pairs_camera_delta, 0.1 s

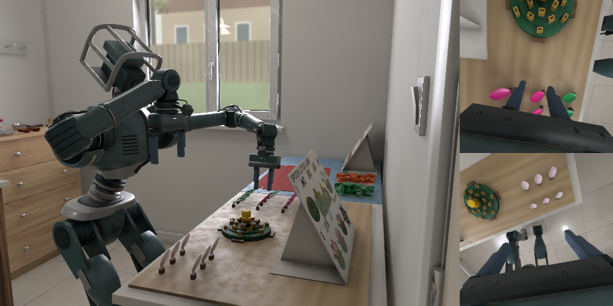R -173 9 1130, 0 99 17, -48 15 -86, 110. L 123 128 1506, -9 100 -1, -89 -7 45, 42. Base. Camera 496, 0 -99 -17

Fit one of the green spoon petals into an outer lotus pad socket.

R: position x=+0 y=+0 z=+0 | L: position x=+18 y=-7 z=+49 rotation rx=+1.8 ry=+24.9 rz=+2.9 | base forward=+0 left=+0 turn_left=+0.0
